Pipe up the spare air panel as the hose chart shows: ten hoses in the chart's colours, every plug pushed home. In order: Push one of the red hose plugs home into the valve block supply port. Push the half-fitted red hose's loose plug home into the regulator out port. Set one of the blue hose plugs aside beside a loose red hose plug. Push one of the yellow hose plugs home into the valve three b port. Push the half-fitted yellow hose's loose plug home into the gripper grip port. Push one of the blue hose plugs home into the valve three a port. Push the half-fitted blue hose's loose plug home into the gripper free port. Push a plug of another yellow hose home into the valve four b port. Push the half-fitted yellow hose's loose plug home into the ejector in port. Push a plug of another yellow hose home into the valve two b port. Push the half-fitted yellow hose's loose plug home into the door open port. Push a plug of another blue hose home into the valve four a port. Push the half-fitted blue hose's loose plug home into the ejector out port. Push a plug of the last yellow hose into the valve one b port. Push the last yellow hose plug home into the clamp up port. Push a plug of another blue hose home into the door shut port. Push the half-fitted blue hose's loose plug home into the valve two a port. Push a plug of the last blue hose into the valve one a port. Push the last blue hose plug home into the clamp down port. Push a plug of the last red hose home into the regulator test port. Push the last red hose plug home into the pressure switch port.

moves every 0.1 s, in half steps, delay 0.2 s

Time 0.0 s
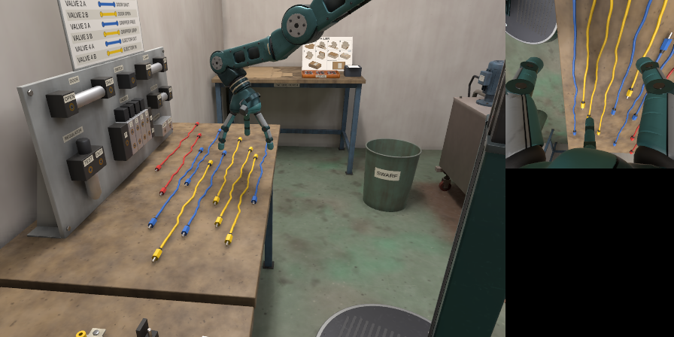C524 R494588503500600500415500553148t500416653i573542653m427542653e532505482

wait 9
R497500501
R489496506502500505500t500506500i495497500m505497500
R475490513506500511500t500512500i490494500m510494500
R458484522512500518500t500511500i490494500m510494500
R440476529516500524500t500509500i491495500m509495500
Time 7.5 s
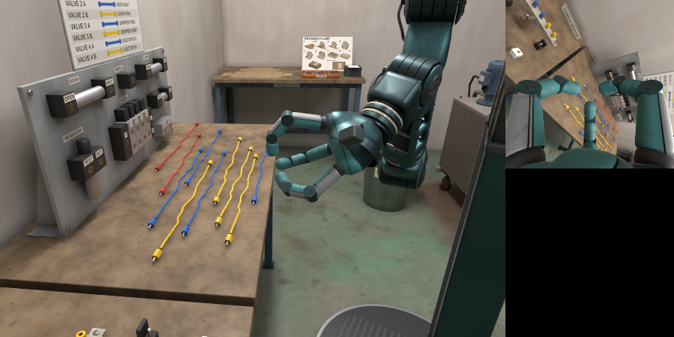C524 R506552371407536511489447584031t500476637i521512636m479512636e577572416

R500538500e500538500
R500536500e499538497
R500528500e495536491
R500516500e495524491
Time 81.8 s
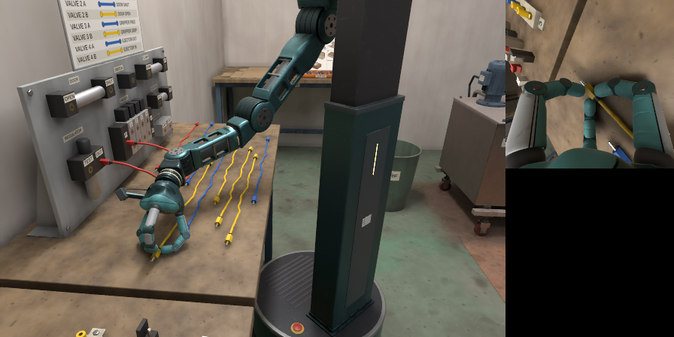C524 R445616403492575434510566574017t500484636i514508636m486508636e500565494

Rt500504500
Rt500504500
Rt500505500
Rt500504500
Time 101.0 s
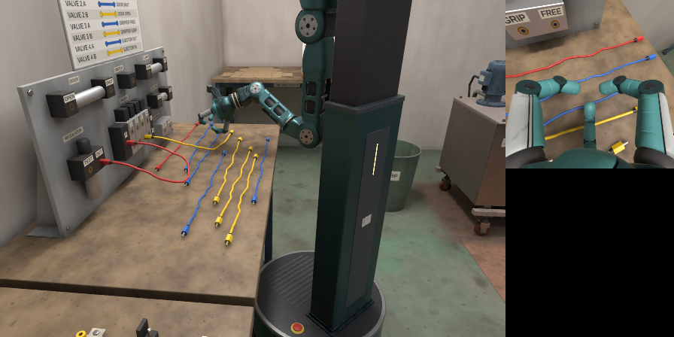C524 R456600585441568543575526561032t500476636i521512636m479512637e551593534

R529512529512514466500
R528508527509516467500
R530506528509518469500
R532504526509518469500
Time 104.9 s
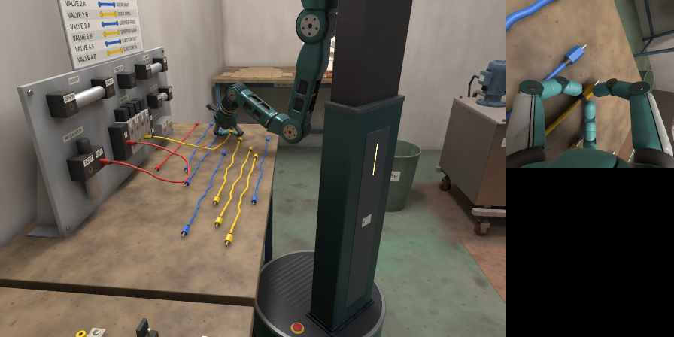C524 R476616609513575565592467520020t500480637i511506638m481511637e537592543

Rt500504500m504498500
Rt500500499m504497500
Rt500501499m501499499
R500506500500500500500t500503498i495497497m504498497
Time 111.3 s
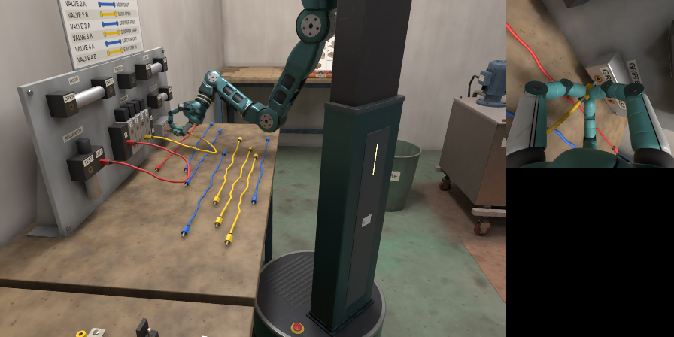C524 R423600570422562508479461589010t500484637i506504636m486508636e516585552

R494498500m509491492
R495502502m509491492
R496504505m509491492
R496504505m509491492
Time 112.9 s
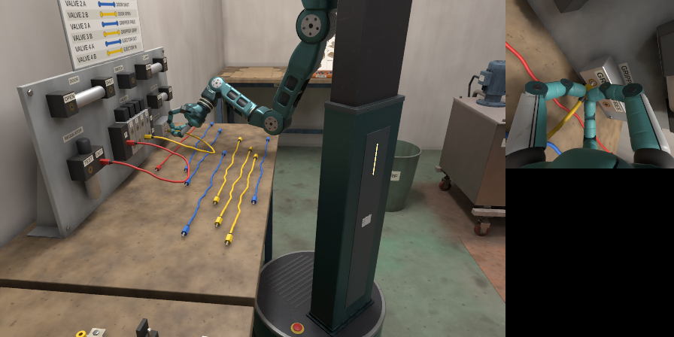C524 R420599570414550509484456589008t500484637i503502633m486508636e521587551

Rt500507495i497499498m508493493
Rt500508494i497498497m509492492
Rt500509494m510491492
Rt500510493i496497496m511490490
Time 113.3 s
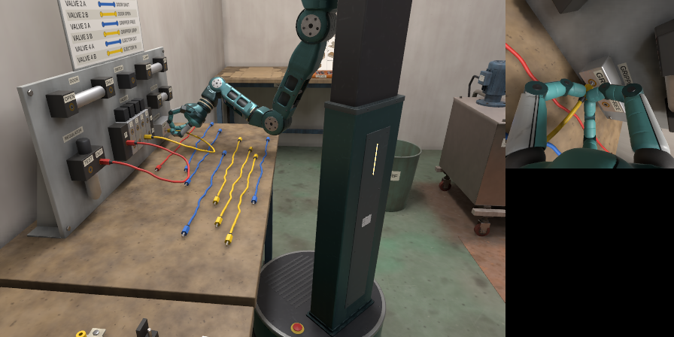C524 R420599570414550509484456589007t500484636i503502632m486508636e521587551

Rt500513491i492496494m515488487
Rt500513490i492495493m516487486
R494500500t500514490m516487486
R491498501i494497496m516487485
R488498502i497498498m516488485
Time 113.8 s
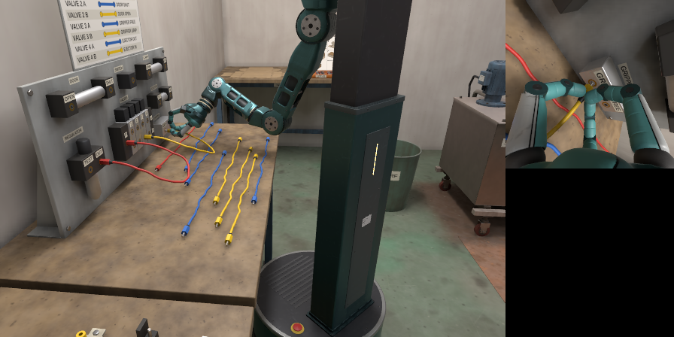C524 R420599570414550509484456589005t500484637i499500629m486508636e521587551

R486500503i499500500m516488486
R486500503m516488486
Rm516488487
R493500501m516488487
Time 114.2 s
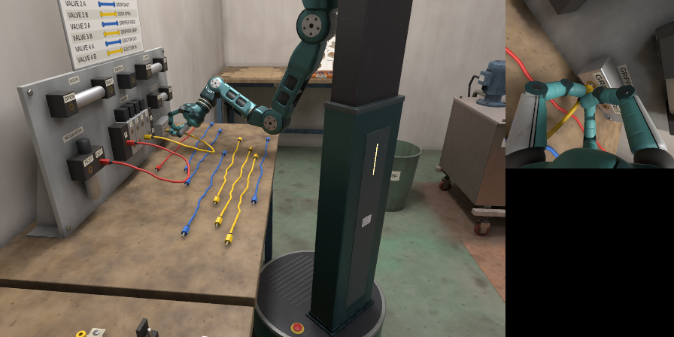C524 R419599570414550509484457589009t500484637i495497625m486508636e520586551

Rm516488487
Rm516488486
Rm516488486
Rm515488486
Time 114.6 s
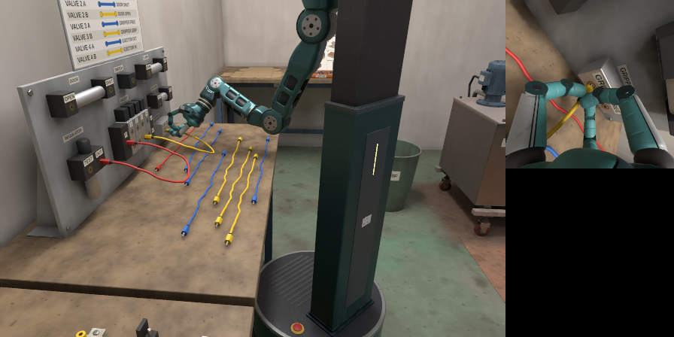C524 R419599570414550509484456589009t500484637i495497625m486508636e520586551

Ri495497500m517490487
Ri507504509
Ri509505509
R493498501i509505509
Ri509505509
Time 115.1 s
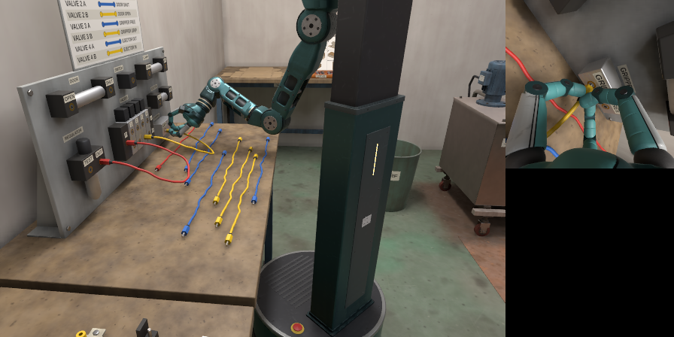C524 R419599570414550509484457589009t500484637i495497627m486508636e520586551

Rt500514489i509505509
Ri509505509
Ri509505509
hold
hold
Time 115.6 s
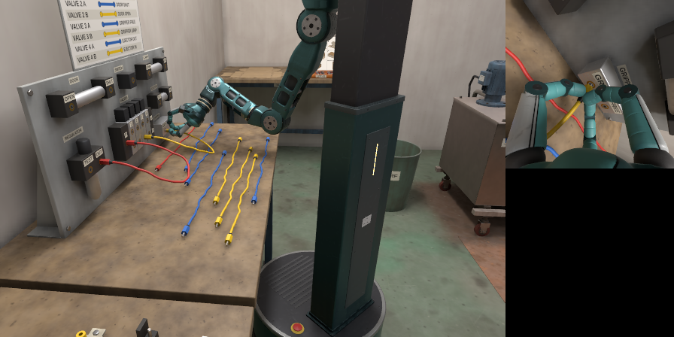C524 R419599570414550509484456589006t500484637i499499629m486508636e520586551

R496502500
R498504499
R496502498
R494500500
R491500501
R488498502
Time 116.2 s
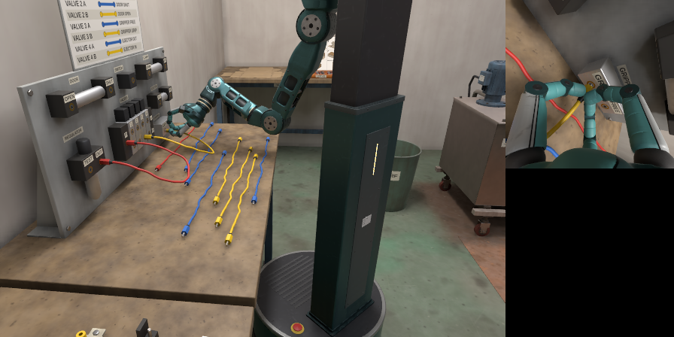C524 R419599570414550509484456589005t500484637i500500629m486508636e520587551

R487496501
hold
R487498501
hold
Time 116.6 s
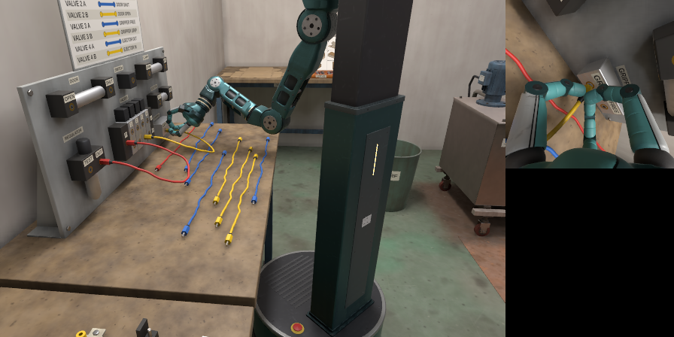C524 R419598570414550509484457589005t500484637i500500629m486508636e519586551

R488500502
R490502502
hold
R491502501
hold
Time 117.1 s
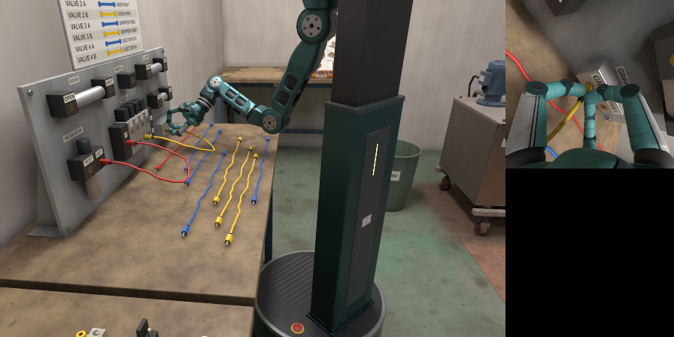C524 R419598570414550509484457589005t500484637i500500630m486508636e519586551

hold
Rt500507495i502501503m509495494
R494502500t500499500i499500500m501500500
R498504499i501500500m499500500
R505508498501502503500t500498500i502501500m498501500
R514510497500504504500t500497500i503502501m497502500
R520510498500504504500t500497500i503502501m497502500
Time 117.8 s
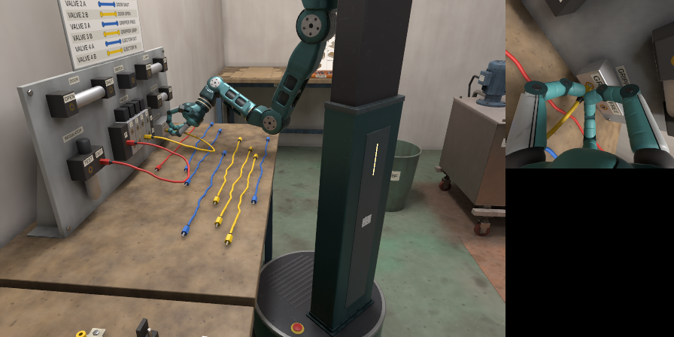C524 R419599570413549509484456589005t500483637i500500629m486508636e519586551

R516508498i507504502
R509508499499502502500t500500499i511506504m499500500
Ri510506505m501499500
Ri508504504
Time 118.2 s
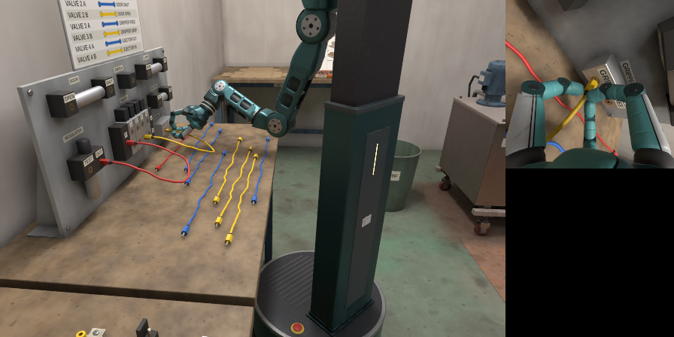C524 R422600570412547511488456589014t500480637i505503631m483510636e524588549

Rt500501500
Ri503502502
hold
Rt500505500i497498501m504498500
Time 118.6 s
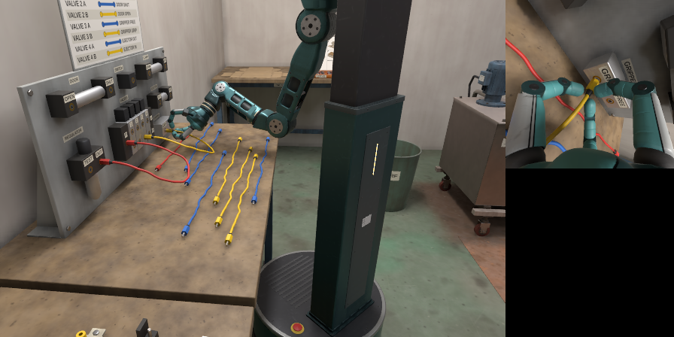C524 R422601570412547511488456589019t500481637i514508635m484509636e525589548

Rt500505500
Rm504498500
Rt500504497i495497496m505497496
Rt500501500i499499500m501499500
Rt500503498i496498497m504498497
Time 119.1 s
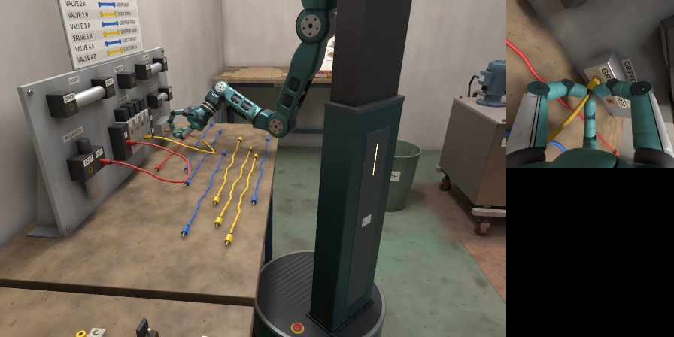C524 R422601570412547511488456589012t500486637i512507637m487507636e525589548

Rt500502499m503498498
Ri497498499m503499499
R497500501t500501500i498499500
R493498501m501499500
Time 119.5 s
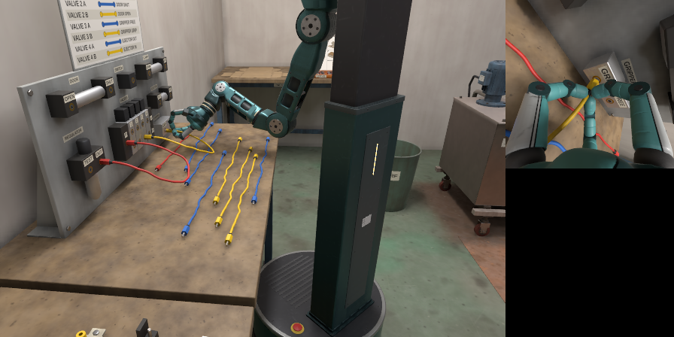C524 R422601570412547511488456589007t500488635i510506635m490506635e525589549

R490496502
R486496503
R480498502
R475500503t500501500i502501502
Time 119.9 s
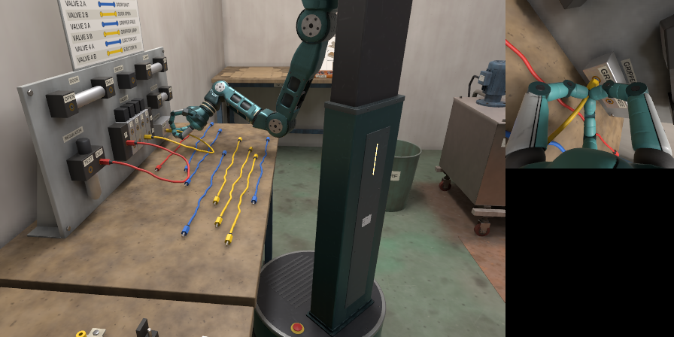C524 R422601570412547511488456589005t500488635i507504634m489506635e524588549

R472498504
R472498506t500503499i501501502m504498498
R474498504i500500501m505497498
R479498504
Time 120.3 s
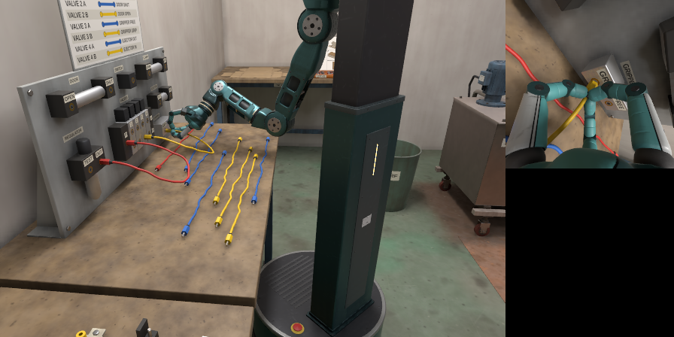C524 R420600570412547511488456589006t500487636i506504632m488507635e522588549

R479496504501500503500
R479494504
hold
R479492504
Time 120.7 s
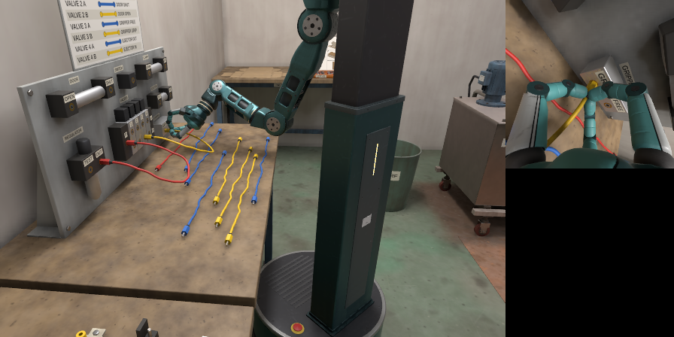C524 R420600570413547511487456589006t500487635i506504632m488507635e522587550

R479490504
hold
R484490502
R493492501
R497494501
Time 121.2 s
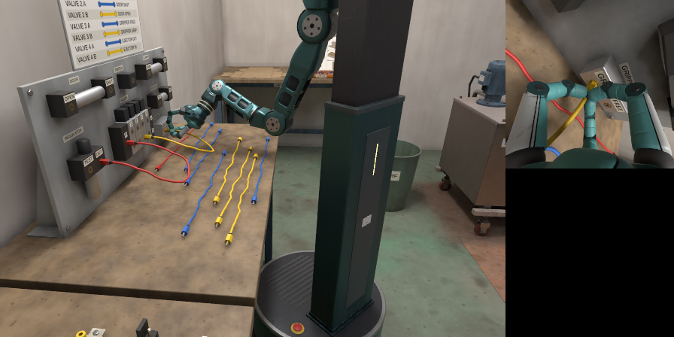C524 R420600570413548511487456589006t500487635i506503632m488507635e522587550

R497494501t500504498
hold
hold
R500496500t500502499m503498498
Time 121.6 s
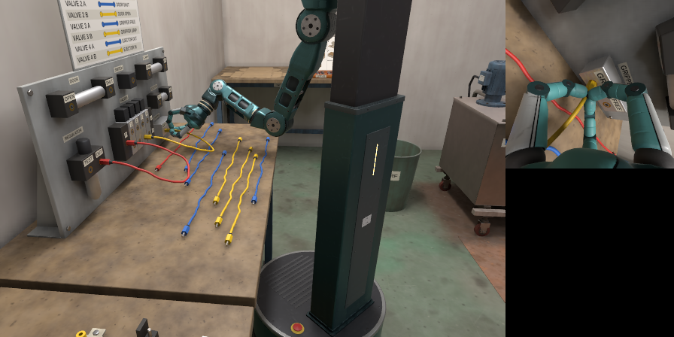C524 R420600570412547511488456589006t500487636i506504633m488507636e522588549

R502496501t500501500m501500500
R504498500t500499500i501500500m499501500
R507498499t500498500i502501500m498501500
R512500498t500497499i503502500m497502499
R513500499t500494500i508504501m495503500
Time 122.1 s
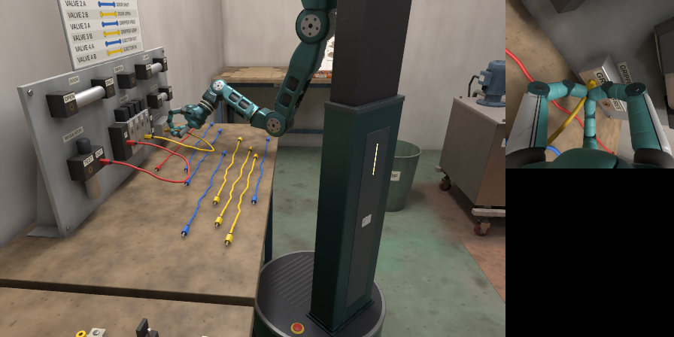C524 R420599570412546511488456589006t500486637i506504633m488507637e523588549

R516496498t500491500i512507502m492505500
R519488497i511506502
R528474496i507504502
R534466490498500499500
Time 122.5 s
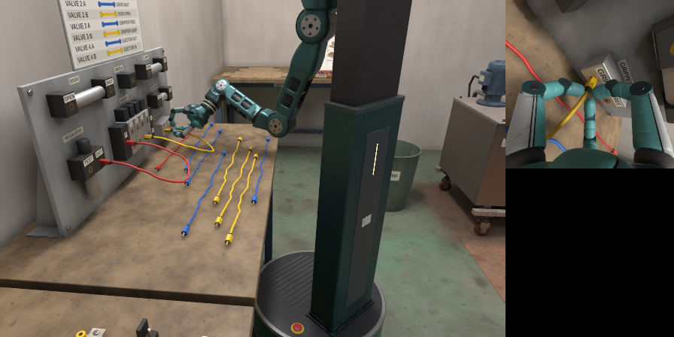C524 R423599570412546511488456589020t500480636i513508634m483510636e525589549

R534470471490500494500i502501501
R529480451482500486500
R524492436478498480500
R521500429475498477500
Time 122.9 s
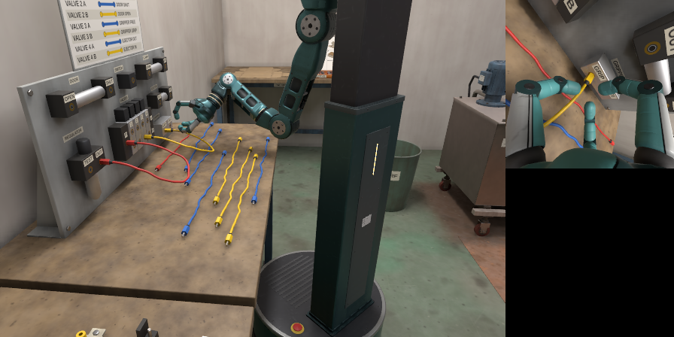C524 R430593567413548510487459590031t500476636i520512636m479512636e528590548

R518504425473498476500
R520506426475498477500
R519508428475498477500
R519506428473498476500
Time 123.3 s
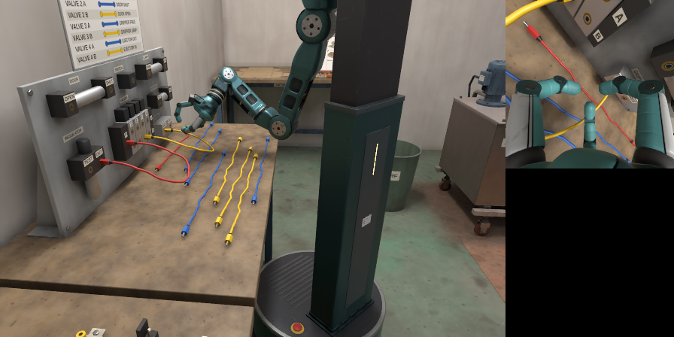C524 R435593551422563499481478596032t500476636i521512636m479512636e526589546

R517504427474498474500
R518504430474498474500
R518506432474498474500
R516506435474498474500
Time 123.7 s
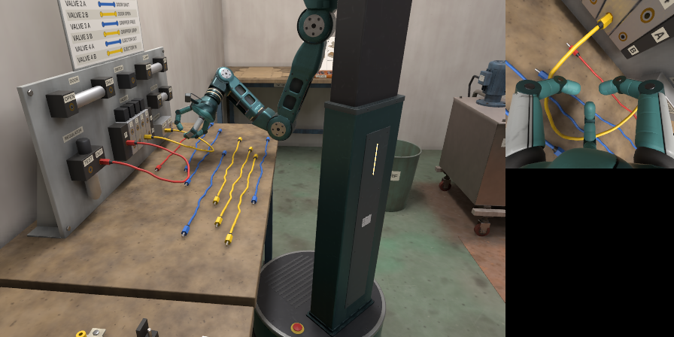C524 R440594535436575486479500598032t500476636i521512636m479512636e524589543

R516506442474498474500
R516506446474498474500
R514508452474500474500
R509510456477500473500
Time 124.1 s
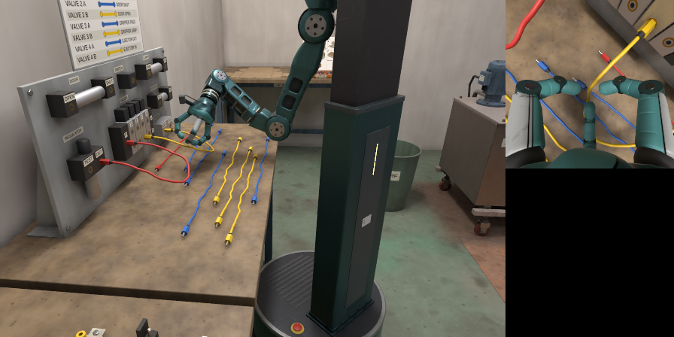C524 R444596520452582470480523595032t500476636i521512636m479512636e522589541

R507510462477500473500
R503510467476502475500
R504514469477504473500
R502514470477504473500
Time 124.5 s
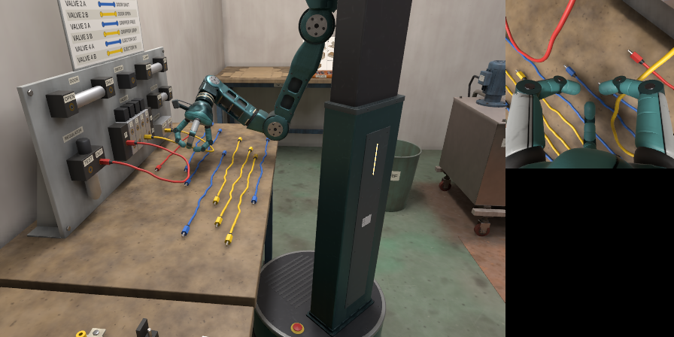C524 R447598510469584455487544589032t500476636i521512636m479512636e520588540

R501516472478504476500
R500522474479504478500
R500528474484504482500
R499528476490502487500
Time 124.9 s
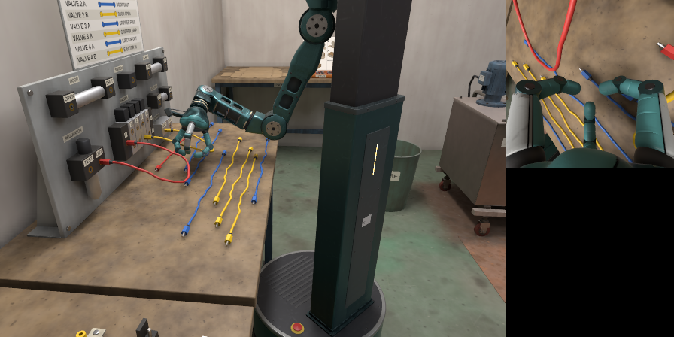C524 R448601503485579441500560580032t500476636i521512636m479512636e519588540

R499526482494502493500
R498520488
R500512496500500500500
hold
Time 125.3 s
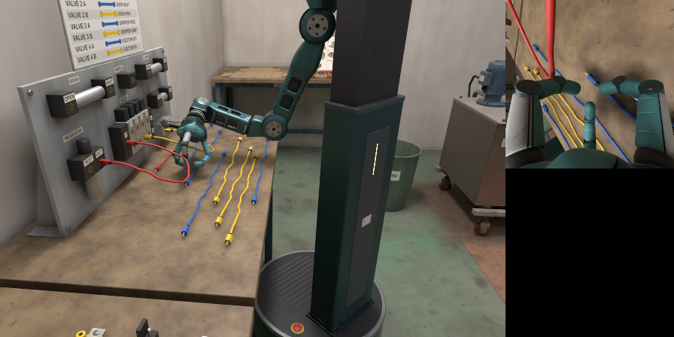C524 R448607498492575434508566574032t500476636i521512636m479512636e519588539

hold
hold
R500504494
R499512487
R498520480501498498500
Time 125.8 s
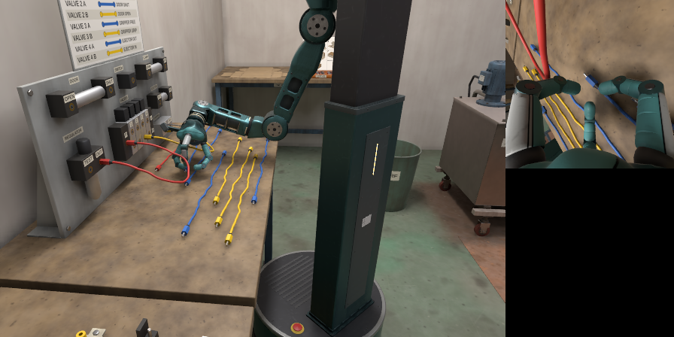C524 R448608497492575434508566574032t500476636i521512636m479512636e519588539

R498528478
R499528482
R500524489
R500516494
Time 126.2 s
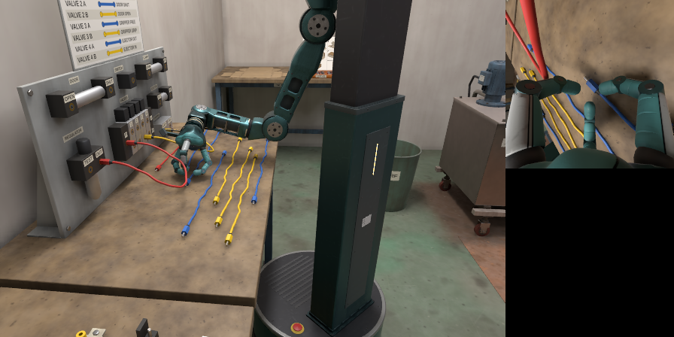C524 R448612493493575434508566575032t500476636i521512636m479512636e519588538

R499510497
R498506499
hold
hold
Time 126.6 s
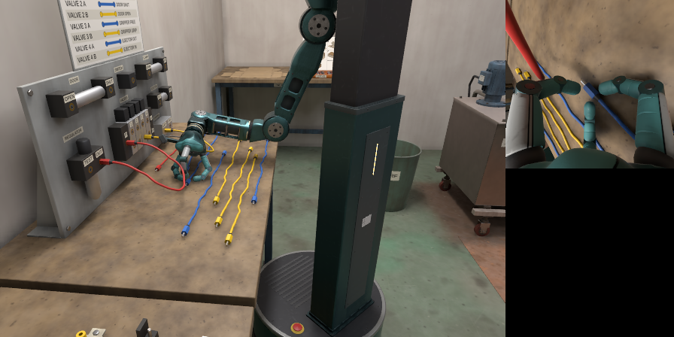C524 R448616491493575434508566575032t500476636i521512636m479512636e519588537

Rt500505500i496498500m504498500
hold
Rt500505500
Rt500504500i496498500m504498500
Rm504498500
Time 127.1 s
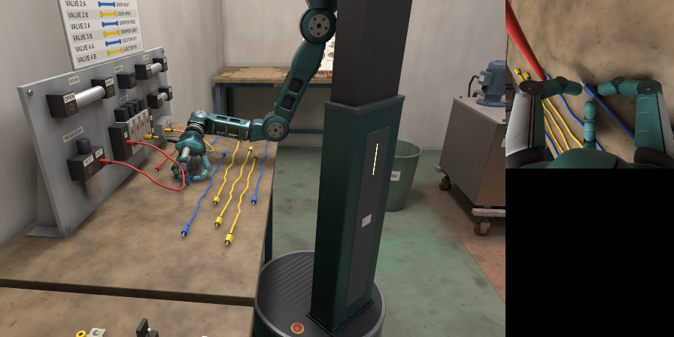C524 R448616491493575435508566575026t500480636i518511636m481511636e519588537

Rt500503500i496498500
Rt500503500i496498500m504498500
Rt500504500
Rt500504500i501500500m499500500
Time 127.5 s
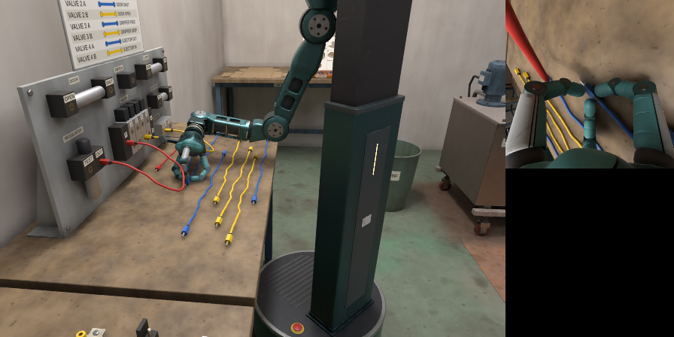C524 R448616491493575435508566575017t500483636i515509636m485509636e519588537

Rt500504500
Rt500504500
Rt500504500
Rt500504500
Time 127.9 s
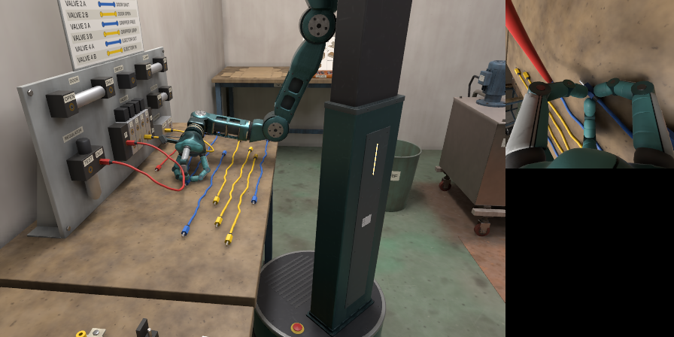C524 R448616491493575435508566575013t500488636i514508636m486508636e519588537

Rt500500499i499500500m501500500
Rt500502498i496497498m504498498
Ri495497497m505497497
Rt500503498i494497497m505497497
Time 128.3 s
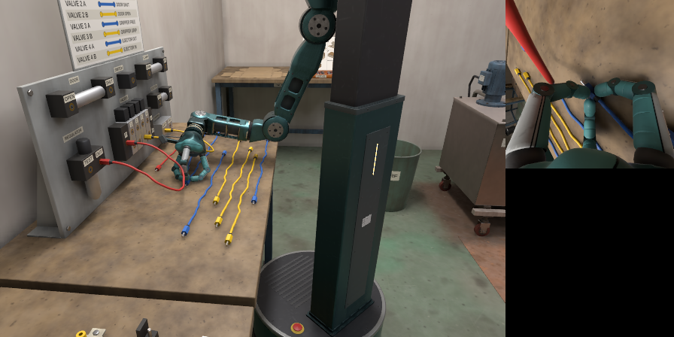C524 R448616491493575434508566575012t500491636i515509636m485509636e519588537

Ri494496496m506497496
Rt500503498i493496496m507496496
Rt500503498i492496495
R500498500t500503498m508495495
R500490500t500503498i491495494m509495494
